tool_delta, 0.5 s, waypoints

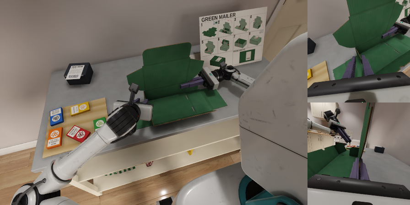R 130 560 552, -96 7 -26, -26 0 97, 2. L -64 508 407, 12 63 76, 99 1 -16, 24. Base. Camera 624, -2 78 62, 100 3 0

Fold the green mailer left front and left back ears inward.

R498500500500500500498 L470524533537507470500 B500500500
